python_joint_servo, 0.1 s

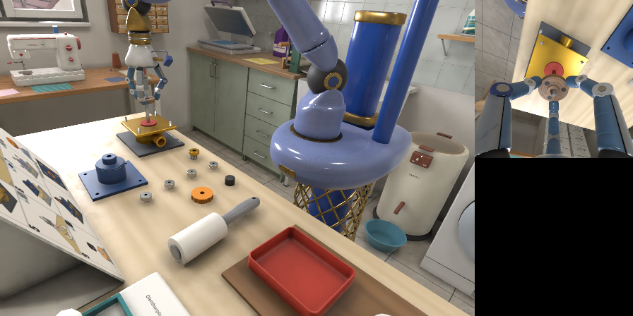R joints 39 33 -4 82 2 65 -37, 449 -348 145, 0 0 -100, 99 -12 0, 44, tips 0 -30 146, 26 15 146, -25 14 146. Torso joints 558. Base. Camera 801 447 410, -60 -64 -48, -75 65 6
arm.servo_j([0.675, 0.575, -0.078, 1.433, 0.043, 1.137, -0.642])
arm.gripper.move(0.044)
arm.move_thumb(0.000, -0.030, 0.146)
arm.move_index(0.026, 0.015, 0.146)
arm.move_middle(-0.025, 0.014, 0.146)
torso.move(0.558)
base.move(0.000, 0.000, 0.000)

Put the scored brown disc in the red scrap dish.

arm.servo_j([0.675, 0.571, -0.079, 1.423, 0.042, 1.152, -0.641])
arm.gripper.move(0.028)
arm.move_thumb(0.000, -0.021, 0.142)
arm.move_index(0.014, 0.007, 0.141)
arm.move_middle(-0.012, 0.007, 0.141)
